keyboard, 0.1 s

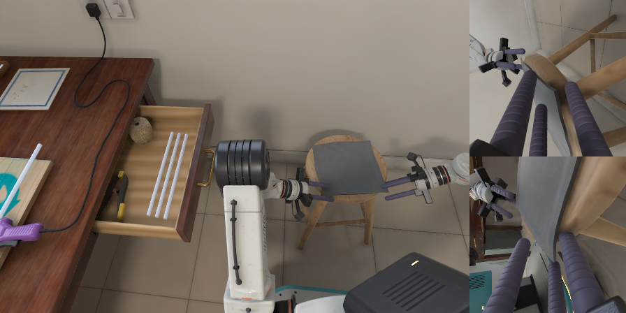R 448 1007 510, -90 42 -5, 17 46 87, 44. L 244 1001 496, 90 43 5, -42 90 -3, 44. Camera 1460, -7 83 56, 100 8 0

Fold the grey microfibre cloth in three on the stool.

R> a3 r1 L> d2 w1
